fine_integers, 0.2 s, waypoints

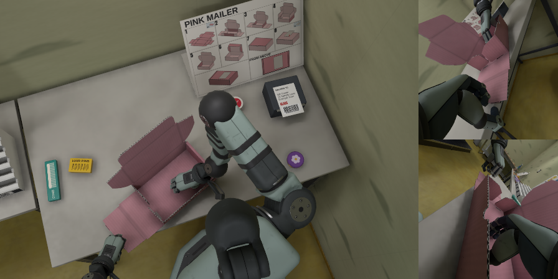R 336 -80 814, 1 0 -100, 50 86 1, 45, tips 7 12 104, 16 70 105, 3 67 105, -11 69 102. L 334 193 811, 10 -15 -98, -58 80 -18, 4, tips 13 -15 90, 16 -26 70, 5 -37 62, -8 -34 55. Base. Camera 75 55 2143, 24 -22 -95, -66 -75 0
33634,-8013,81443,8136,30237,39,4461,734,1167,10371,1612,7044,10499,294,6733,10466,-1063,6868,10214,33420,19286,81148,-9461,29313,-2658,395,1323,-1494,9041,1608,-2619,6990,480,-3677,6208,-846,-3371,5535,0,0,0

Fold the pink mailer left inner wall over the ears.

33231,-8052,80704,8103,30343,-59,4415,1333,1123,10447,1743,6835,10538,298,6763,10478,-1060,6887,10216,33379,19397,80511,-9287,29245,-3019,398,1334,-1573,9093,1605,-2612,6989,480,-3677,6296,-848,-3368,5542,5,-5,0
